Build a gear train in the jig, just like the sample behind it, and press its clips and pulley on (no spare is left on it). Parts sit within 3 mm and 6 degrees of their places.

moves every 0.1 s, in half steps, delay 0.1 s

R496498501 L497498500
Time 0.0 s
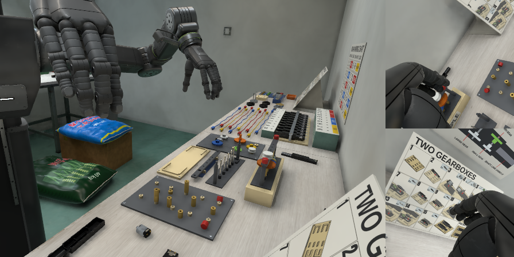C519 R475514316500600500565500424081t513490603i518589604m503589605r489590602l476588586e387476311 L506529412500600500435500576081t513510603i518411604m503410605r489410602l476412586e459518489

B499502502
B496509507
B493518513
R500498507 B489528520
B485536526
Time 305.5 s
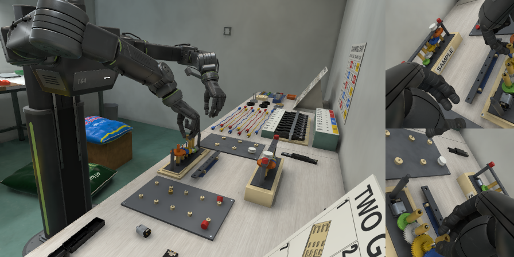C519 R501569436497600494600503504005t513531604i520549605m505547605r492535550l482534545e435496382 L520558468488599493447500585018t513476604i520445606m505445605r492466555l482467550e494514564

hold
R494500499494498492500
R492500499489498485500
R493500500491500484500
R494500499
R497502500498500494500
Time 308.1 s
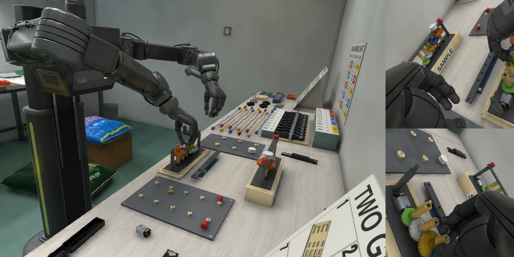C519 R500575436505599489600495505009t512528604i520550605m505549606r492535550l482534545e436501382 L520558468488599493447500585018t513476604i520445606m505445605r492466555l482467550e494514564

Rt500497500m500505500r500500501l500500501
Rr500499502
Ri500501500r500498503l500500502
Rr500499503l500500502
hold
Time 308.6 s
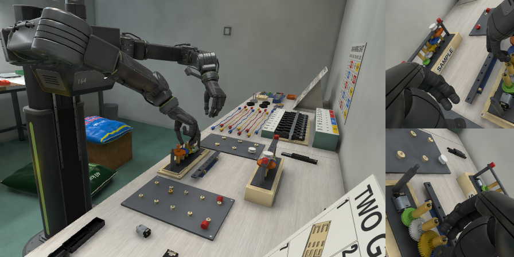C519 R500574436505599489600495505016t512525604i520553605m505554606r492533552l481534547e436501382 L520558468488599493447500585018t513476604i520445606m505445605r492466555l482467550e494514564

Rt500499500r500501503l501499503
hold
hold
R497494500
R499486498
R497470500
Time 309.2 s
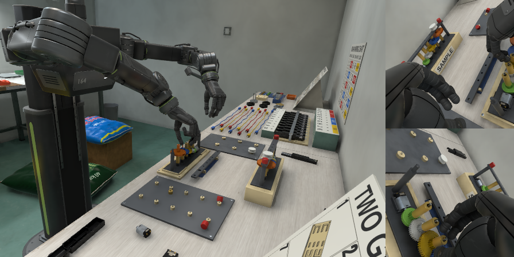C519 R500574436505599489600495505017t512524604i520554605m505554606r492534556l482533550e436501382 L520558468488599493447500585018t513476604i520445606m505445605r492466555l482467550e494514564

R498460497
R494456482501502502500
R489460461
R484472435505504504500e452476461
R479482414507504502500e437484452
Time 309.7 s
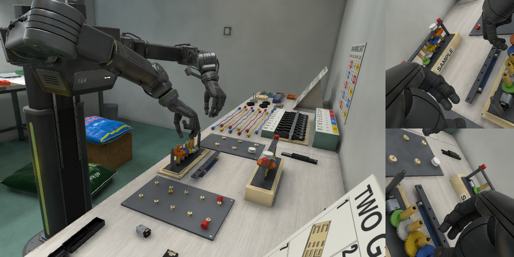C519 R500567433505599490600496504017t512524604i520554605m505554606r492534556l482533550e433497380 L520558468488599493447500585018t513476604i520445606m505445605r492466555l482467550e494514564

R475492402510506503500e428490446
R473494396510506503500i500501500
R472496394508506504500
R472496394508504504500
R475498395508506504500
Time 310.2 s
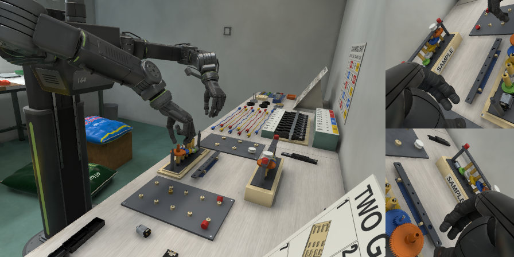C519 R495566415502600495600498501018t512524604i520554605m505554606r492534556l482533550e420494370 L520558468488599493447500585018t513476604i520445606m505445605r492466555l482467550e494513564

R477502398508506504500
R483520406507508502500
R486542416504510502500
R489558428503512500500
R491566437500512500500
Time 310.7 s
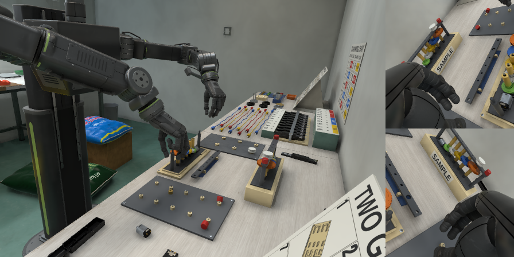C519 R492569396500600500600500496018t512524604i520555605m505554606r492534556l482533550e408496364 L520558468488599493447500585018t513476604i520445606m505445605r492466555l482467550e494513564

R494566452
R497560465
R497546480
R499532488
hold
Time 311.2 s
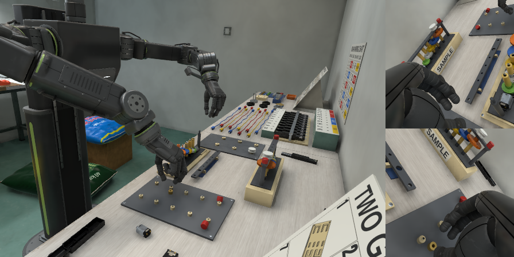C519 R492581388500600500600500492018t512524604i520555605m505554606r492534556l482533550e406503363 L520558468488599493447500585018t513476604i520445606m505445605r492466555l482467550e494513564

hold
hold
R498500501
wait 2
R498502501
R500506503e511498505
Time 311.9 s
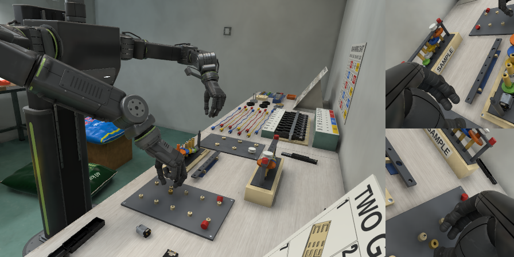C519 R492583387500600500600500491018t512524604i520555605m505554606r492534556l482533550e407504363 L520558468488599493447500585018t513476604i520445606m505445605r492466555l482467550e494513564

R501512502500502500500
R501516502
R501518502
R498520501
R498518501
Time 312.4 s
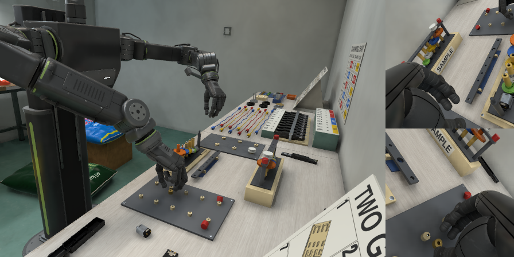C519 R492585388500600500600500491018t512524604i520555605m505554606r492534556l482533550e408505363 L520558468488599493447500585018t513476604i520445606m505445605r492466555l482467550e494514564

R497514502
hold
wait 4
R497500500
hold
R497502500
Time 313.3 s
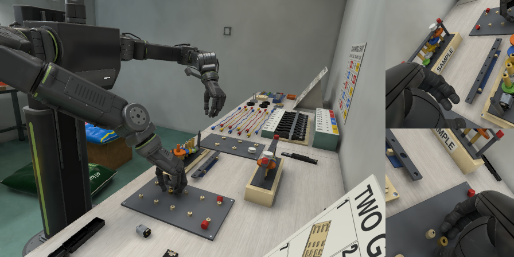C519 R492588388500600500600500491018t512524604i520555605m505554606r492534556l482533550e409506363 L520558468488599493447500585018t513476604i520445606m505445605r492466555l482467550e494514564

hold
R498502501
R498502501
hold
R498502501
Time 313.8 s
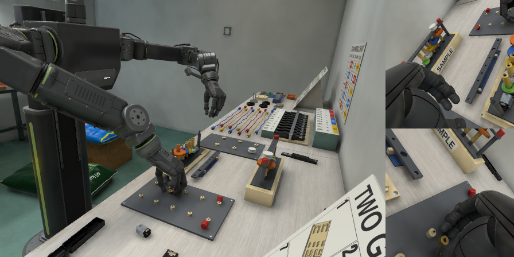C519 R492588388500600500600500491018t512524604i520555605m505554606r492534556l482533550e409507363 L520558468488599493447500585018t513476604i520445606m505445605r492466555l482467550e494514564

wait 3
R498502501t500502500i500498500m501497499
Rt500505500i500496500m500495500
Rm500495500
Rt501505500i500496500m500495500
Rt501506500i500496500m500495500 L499500498
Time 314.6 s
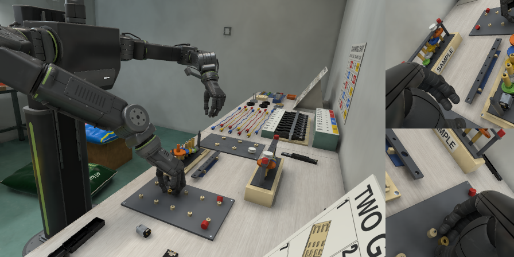C519 R492588388500600500600500491011t512527605i520551605m505549605r492534556l482533550e409507363 L520558468488599493447500585018t513476604i520445606m505445605r492466555l482467550e494514564

Ri500496500m500495500
Rt501502499i500496500m500500499
Ri500496500m500500499
Ri500496500
Rt500504499i499498500
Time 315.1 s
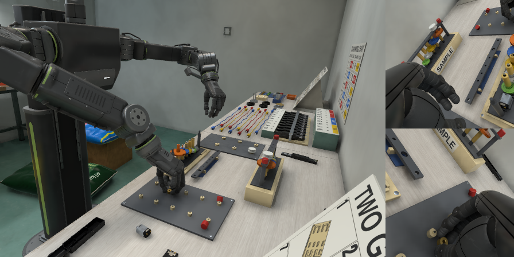C519 R492588388499600500600501491007t512527605i520546605m505547605r492534556l482533550e409507363 L520558468488599493447500585018t513476604i520445606m505445605r492466555l482467550e494514564

R497500500t501509498i499499499m500497499r500500499l500500499
R497498500t501510498r500500497l500500498
R497492500i499498499
R498488501t501507498m500496498l501500498
R498482501r500500498l501500498
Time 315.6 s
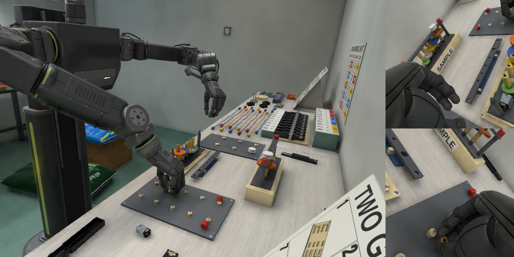C519 R492588388500600500600500491005t513530604i520546605m505548605r492534553l482533548e409507363 L520559468488599493447500585018t513476604i520445606m505445605r492466555l482467550e494514564

R498480501
R498480501
R498482501t500506498i499496498r500500498l500500498
R498486501
R498488501
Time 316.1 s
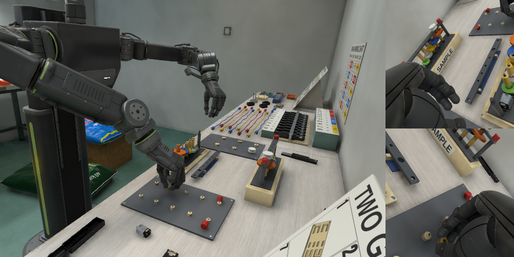C519 R492585388500600500600500491005t512529604i520546605m506547605r492534551l483533546e408505363 L520558468488599493447500585018t513476604i520445606m505445605r492466555l482467550e494514564

hold
hold
Rt501507498i500498499r500501499l500501500
hold
hold
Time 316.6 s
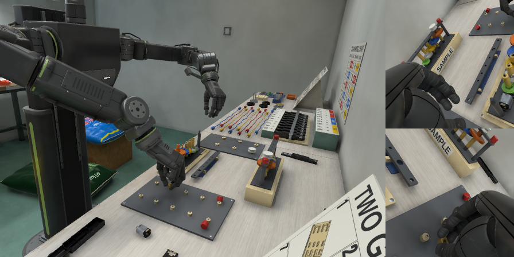C519 R492584388500600500600500491005t512529604i520546605m506547605r492534550l482533545e408504363 L520558468488599493447500585018t513476604i520445606m505445605r492466555l482467550e494514564

R500496503
R499490506
R502480509
R502470513
R503458518
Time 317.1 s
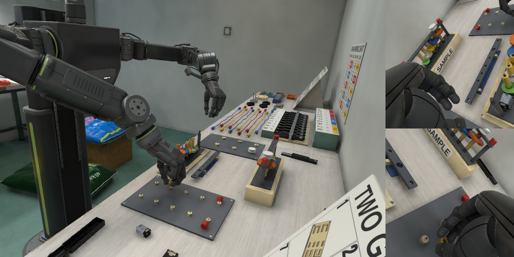C519 R492582389500600500600500491005t512529604i520546605m506547605r492534549l482534545e408504363 L520558468488599493447500585018t513476604i520445606m505445605r492466555l482467550e494514564

R505448521
R509442528
R510442535500498500500
R513450548500496500500
R515462558500494500500
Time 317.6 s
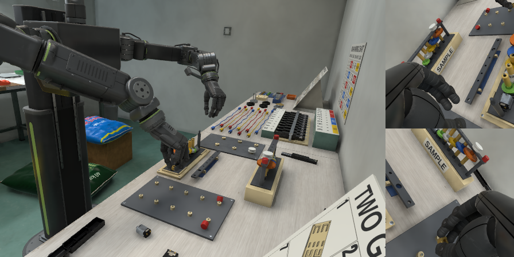C519 R494573393500600500600500491005t512529604i520546605m506547605r492534549l482534545e408499364 L520558468488599493447500585018t513476604i520445606m505445605r492466555l482467550e494514564

R519474570500492500500e543482521
R521480576500492500500e551484525
R522486578500492500500e552488526
R520488577500492500500e549492526
R518490576500490497500e547496527
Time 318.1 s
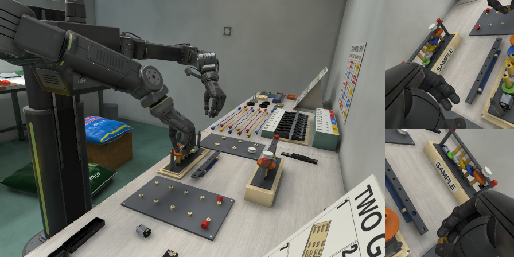C519 R498568406500600500600500496005t512529604i520546605m506547605r492534549l482534545e415496367 L520558468488599493447500585018t513476604i520445606m505445605r492466555l482467550e494514564

R517490577500490497500
R510494574
R501498576500494500500
R492500573
R485504568
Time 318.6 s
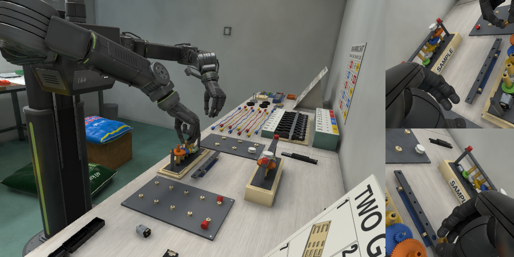C519 R500567421500600500600500501005t512529604i520546605m506547605r492534549l482534545e424495373 L520559468488599493447500585018t513476604i520445606m505445605r492466555l482467550e494514564

R484512552
R486518538
R489520523
R492516513
hold
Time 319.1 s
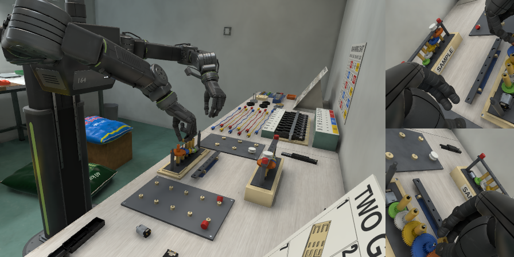C519 R498569430500600500600500502005t512529604i520546605m506547605r492534549l482534545e428497376 L520559468488599493447500585018t513476604i520445606m505445605r492466555l482467550e494514564

hold
Ri499498500m499495498r500501499l500501499
hold
hold
hold
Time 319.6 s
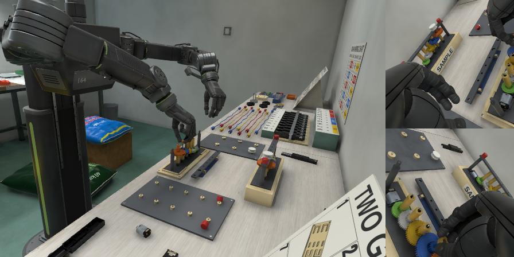C519 R498570430500600500600500502005t513529604i520546605m505546605r492535549l482535544e429498376 L520559468488599493447500585018t513476604i520445606m505445605r492466555l482467550e494514564

R496498498499500498500
R498500497498500497500
hold
R497504500t499506499
hold
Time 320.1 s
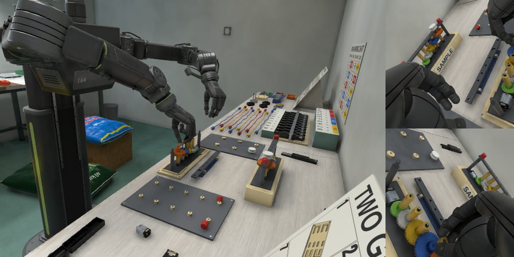C519 R498571430501600499600499502005t513529604i520546605m505546605r492535548l482535544e429498376 L520559468488599493447500585018t513476604i520445606m505445605r492466555l482467550e494514564

R498504501
R498504501
R497508500t500506498m500497498
R497510500t500505498m500498499r500500501l500499501
R497512500
